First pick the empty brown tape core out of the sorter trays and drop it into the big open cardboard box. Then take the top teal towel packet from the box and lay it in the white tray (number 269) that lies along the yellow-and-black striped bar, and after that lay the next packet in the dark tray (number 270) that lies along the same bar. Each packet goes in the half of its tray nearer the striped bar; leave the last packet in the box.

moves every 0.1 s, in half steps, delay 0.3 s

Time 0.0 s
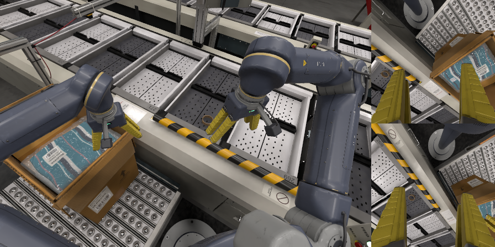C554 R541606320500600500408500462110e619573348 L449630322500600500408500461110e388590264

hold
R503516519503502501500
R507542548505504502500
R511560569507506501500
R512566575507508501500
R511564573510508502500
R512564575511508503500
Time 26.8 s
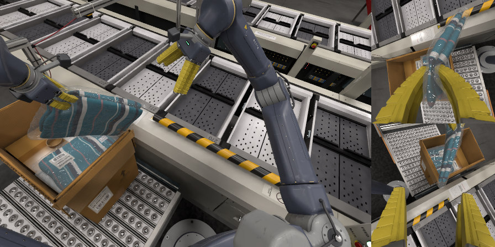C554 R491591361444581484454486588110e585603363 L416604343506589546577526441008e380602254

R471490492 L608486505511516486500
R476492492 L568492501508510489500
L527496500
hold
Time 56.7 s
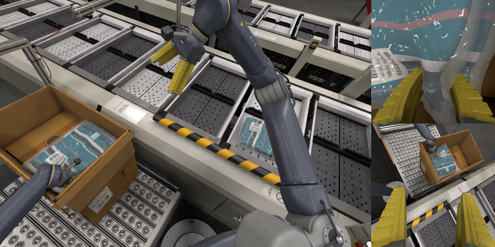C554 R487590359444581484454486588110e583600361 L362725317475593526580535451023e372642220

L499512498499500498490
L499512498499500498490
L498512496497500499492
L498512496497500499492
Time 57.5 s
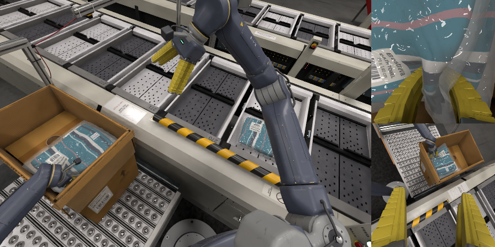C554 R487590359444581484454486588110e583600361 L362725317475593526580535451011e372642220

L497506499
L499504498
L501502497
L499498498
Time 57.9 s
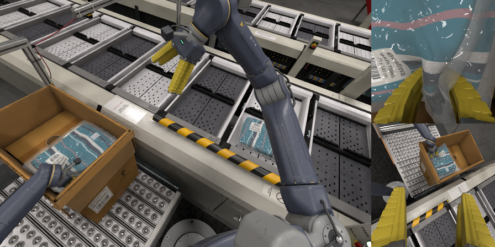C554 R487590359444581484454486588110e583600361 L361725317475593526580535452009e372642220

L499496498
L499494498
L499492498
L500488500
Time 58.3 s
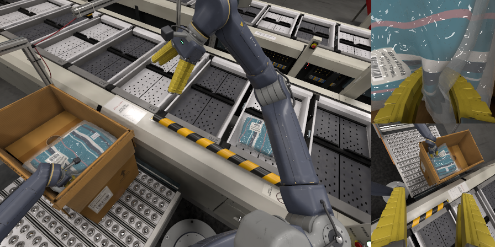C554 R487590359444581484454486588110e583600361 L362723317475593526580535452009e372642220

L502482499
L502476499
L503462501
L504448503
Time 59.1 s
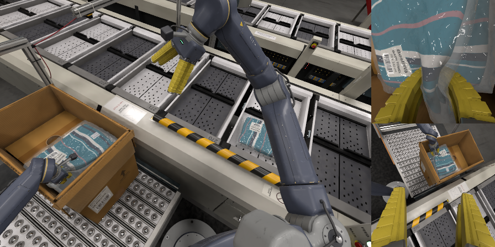C554 R487590359444581484454486588110e583600361 L363710318476594526580534451008e372638218

L519398510503500496500
L520396512503500496500
L521398514503502496500
L521396514504502495500e499472516
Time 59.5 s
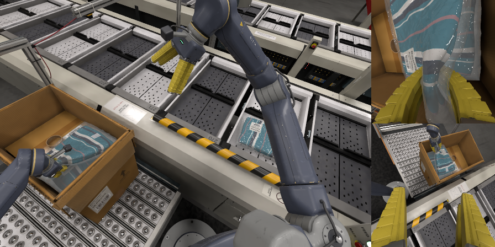C554 R486590359444581484454486588110e583600361 L366689320478593529580534451008e371634217

L521398519504502495500e500470522
L523396522
L523396527503502496500
L524396528502502495500
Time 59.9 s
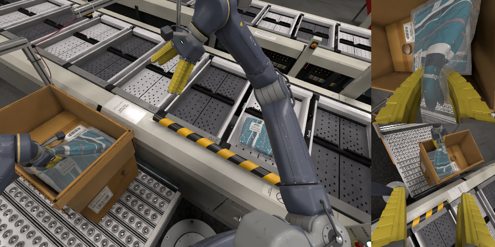C554 R486590359444581484454486588110e583600361 L371668323480593531580533451008e371629220

L522396529503500494500
L523394531503500494500
L524394533503502494500
L525396532
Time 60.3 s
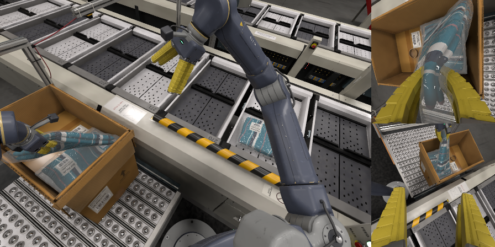C554 R486590359444581484454486588110e583600361 L375647329484593533581531451008e372622230

L527398531503502496500
L529400530504502495500
L537410528505504493500
L549422524507504492500
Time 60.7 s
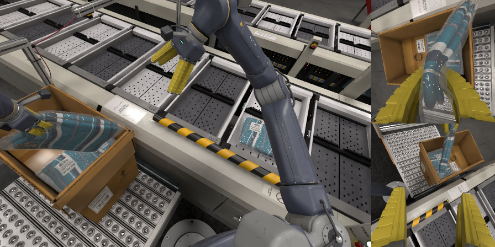C554 R487590359444581484454486588110e583600361 L380626335488593534582529450008e374612241

L565438521507506492500
L578450516510510493500
L591466511511514490500
L602476506512514489500
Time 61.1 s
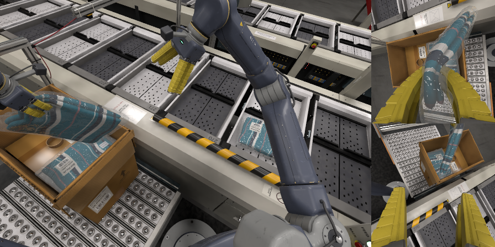C554 R486590359444581484454486588110e583600361 L390609340493592538581527449008e378603249

L608484505511516487500
L610486504511516487500
L610488504511516487500
L610488504513516486500
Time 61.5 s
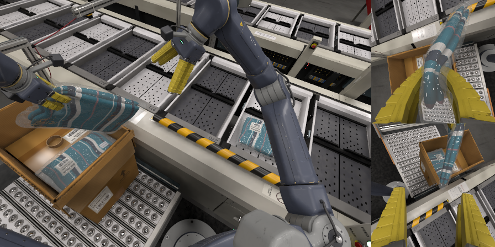C554 R486590359444581484454486588110e583600361 L411604342503590544578526443008e380603254

L611488506513516486500
L608486505511516487500
L576490503508512489500
L534494500
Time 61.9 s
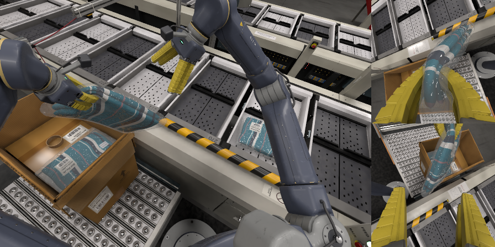C554 R486590359444581484454486588110e583600361 L433602343515585550573525436008e382606262

L503498501503502496500
hold
hold
hold
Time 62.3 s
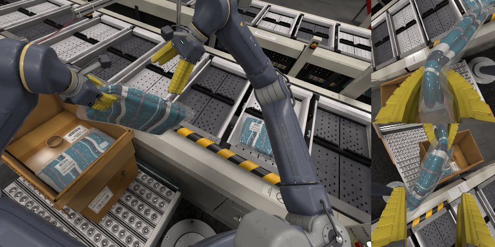C554 R486590359444581484454486588110e583600361 L443601344521583552571524433007e384606266

hold
R479512477
R457526457
R444538448
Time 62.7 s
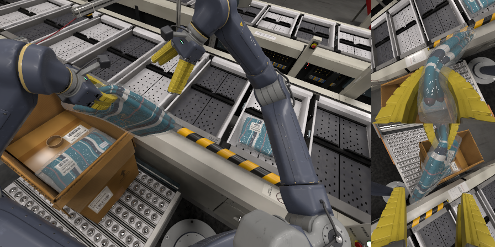C554 R487590359444581484454486588110e583600361 L443601344521583552571524433007e383607266

R447542458
R450548469
R452556477e461546502 L499498498
R456560485
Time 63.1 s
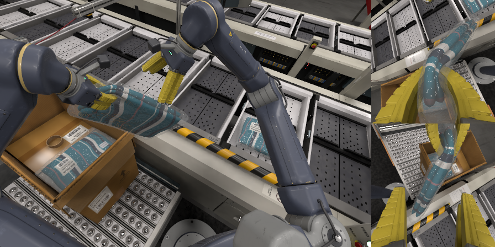C554 R477596351444581484454485588110e575605361 L443601344521583552571524433007e383607266

R461556486500500500460
R469544489500500500460
R477534490500500500460
R487520496500500500460
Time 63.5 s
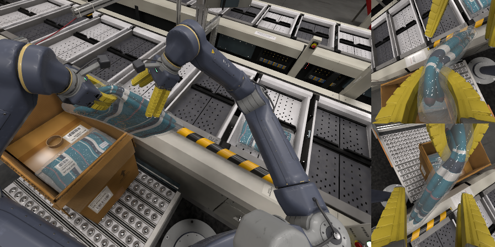C554 R468607347444581484454486588110e569612362 L443601344521583552571524433007e383607266

R496508497500500500460
R502500499500500500460
R502498499500500500490
R500498500500500500490
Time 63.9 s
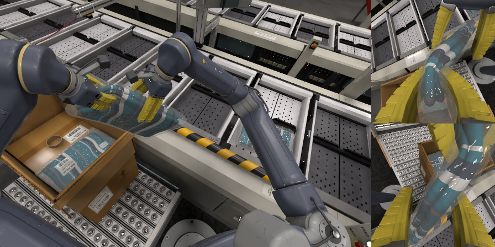C554 R464613345444581484454486588075e566616361 L443601344521583552571524433007e383607266

R500500500500500500490
R500500500500500500490
R500500500500500500490
R500500500500500500490
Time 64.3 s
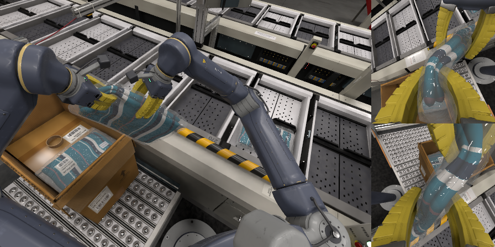C554 R464613345444582484454486588065e566616361 L443601344521582552570524433007e383607266

R502500499500500500490
R502498499500500500490
R500498500500500500490
R500500500500500500490
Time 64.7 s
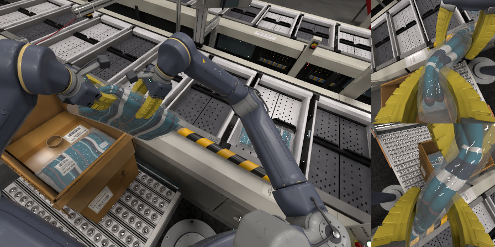C554 R464613345444582484455486588058e566616361 L443601344521582552570524433007e383607266

R500500500501498502490
R502500499501498502490
R502500499500500500490
R500500500500500500490
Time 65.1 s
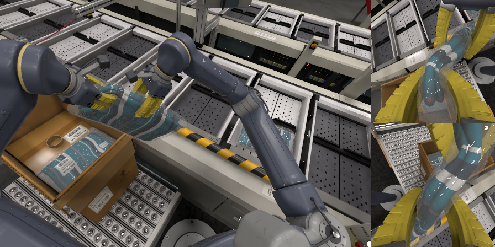C554 R464613345444581484454486588043e566616361 L443601344521582552570524433007e383607266

R500498500500500500490
R502498499500500500490
R502500499500500500490
R500500500500500500490 L500500500500500500540
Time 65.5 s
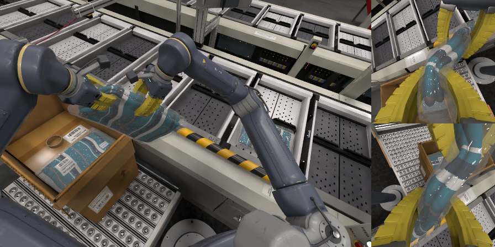C554 R464613346444581484454486588030e566616361 L443601344521582552570524433007e383607266

R500500500500500500490 L500498500500500500540
R502500499500500500490 L500496500502500499540
R502500499501500502490 L499494498502500499540
R500498500501500502491 L498496496500500500540
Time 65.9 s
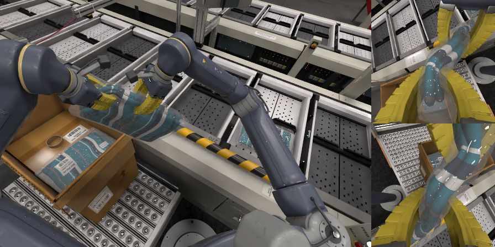C554 R464613346444582484455486588019e566616361 L443601344521583552570524433014e383607266

R500498500500498500493 L497490495500498500540
L494484488500498500538
L481468467
L466456448500500500521
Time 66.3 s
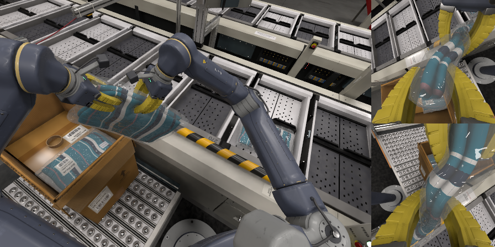C554 R464613346444581484454486588009e566617362 L443600343521582552570524433056e383606266

L455454435
R504498503 L450464434500500500509
R524498524 L441476429
R544498547e542506512 L432486425500500500512
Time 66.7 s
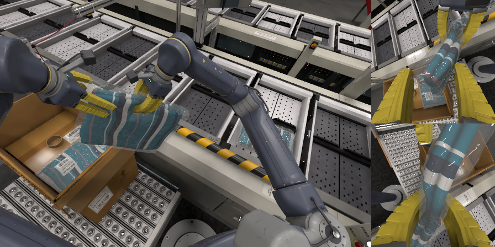C554 R464613345445582484454486588009e566616361 L437592334521582553571525434091e381602257

R559500562504504500500e557502514 L428494422
R564504566509506495500e560494512 L431500428
R569506568516508492500 L456502453
R575512571521510489500 L484500481
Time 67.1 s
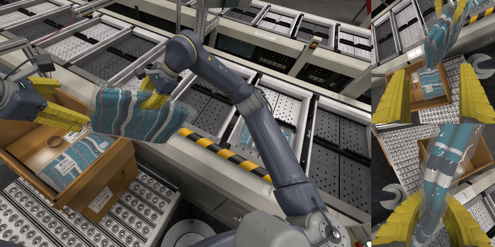C554 R472614354444582485455485588008e574617363 L423588319521582553571525434110e376604241

R579514574527512486500
R580516576528514485500
R577514575528514485500e569476498
R580516576528514485500e565482496
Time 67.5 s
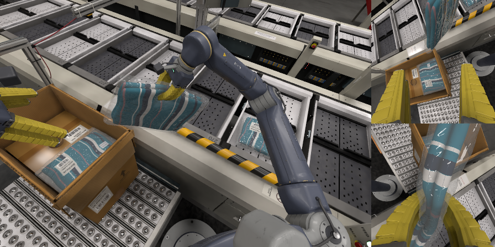C554 R487616368450587501459476588008e588613365 L418588313521582553571525434110e375606234

R580514576530516484500e564482494
R574512570529514487500
R548508545518508491500
R518502518507504496500
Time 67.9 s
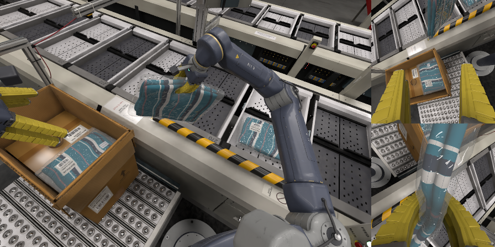C554 R503620384460589524465462585008e602609364 L418588313521582553571525434110e375605234

hold
hold
hold
hold
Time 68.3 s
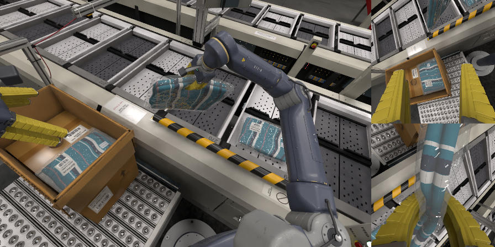C554 R509621390465588532467456584008e607608364 L418588312521582553571524434110e375605234

R499496498
hold
R502496499
hold
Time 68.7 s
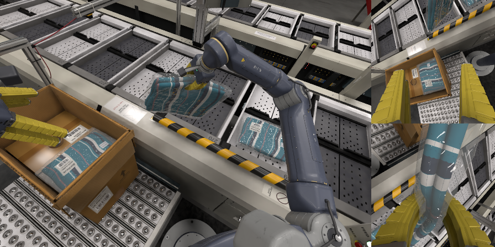C554 R509621390465588532467456584009e607607364 L418588312521582553571524434110e375605234

hold
hold
hold
hold
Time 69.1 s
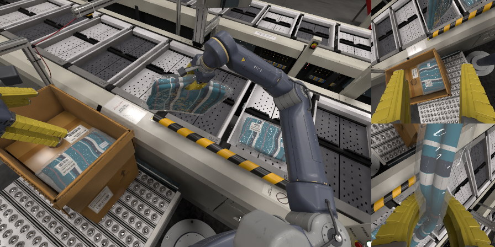C554 R509621390465588532467456584008e607607364 L418588313521582553571524434110e375605234

R517520534500512500500
R534544570499522503500
R544560590499528503500
R543558588499528503500
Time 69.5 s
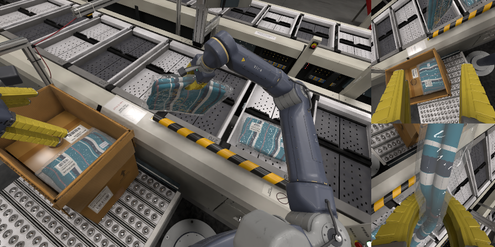C554 R510622392466588533469456584008e607608364 L418588312521582553571524434110e375605234

R541554584501528502500
R545556587501530502500
R545556587501530502500e506540503
R542554586501528502500e500540504
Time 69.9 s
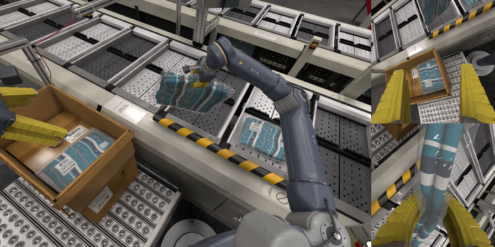C554 R519635410472588538487457589008e612616365 L418588312521582553571524434110e375605234

R540554585501528502500
R542556586501528502500
R542556586503528501500e492516502
R542556586503530501500e486512503
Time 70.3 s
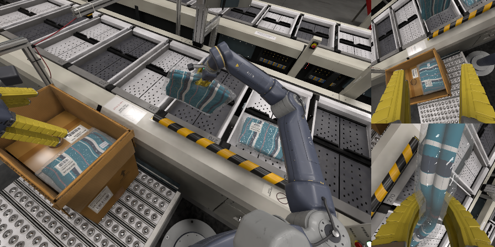C554 R528647429479588542506458591008e612624365 L418588313521582553571525434110e375605234

R542552586501530502500
R542554586501528502500
R540556585501528502500e460510505
R539556584503528501500
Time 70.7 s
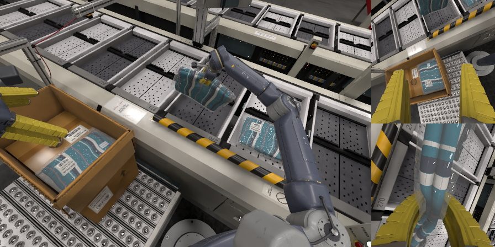C554 R537659447488589545525459588008e608627366 L418588312521582553571525434110e375605234

R536556578503526501500
R532564567503522501500
R523574549503516501500
R511582530503510501500
